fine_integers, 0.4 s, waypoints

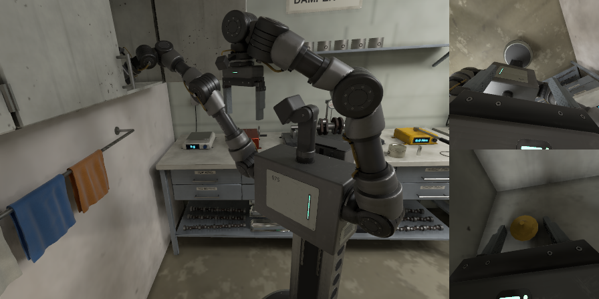R 481 -684 1529, 69 -52 -50, -60 -80 1, 76. L 314 -40 1469, 0 0 -100, 0 -100 0, 110. Camera 764 424 1611, -59 -73 -36, -76 64 -6
48134,-68368,152907,23502,-7717,13536,7583,31428,-4036,146919,31401,-2,7,11000

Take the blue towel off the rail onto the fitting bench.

46733,-67223,153569,23502,-7719,13538,7583,31424,-4031,146920,31395,7,9,11000
